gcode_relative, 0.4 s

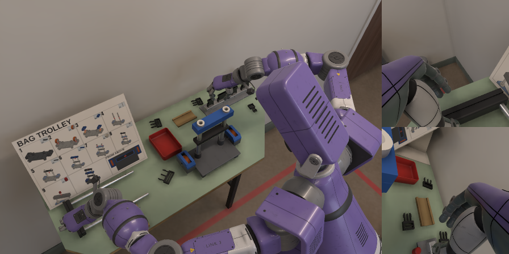R 558 -223 176, 11 -11 -99, 85 53 3, 34, tips 15 22 124, 23 71 126, 6 71 126, -10 40 66. L 642 492 69, 34 -6 -94, -28 -96 -4, 45, tips 15 -17 125, 24 -77 126, 6 -77 125, -10 -40 66. Base. Camera 59 634 1223, 37 -49 -79, -77 -63 3

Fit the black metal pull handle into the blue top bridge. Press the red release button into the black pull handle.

T1 G91 G1 X16.2 Y-8.0 Z-67.7 A-2.9 B-0.7 C15.3 S33.9
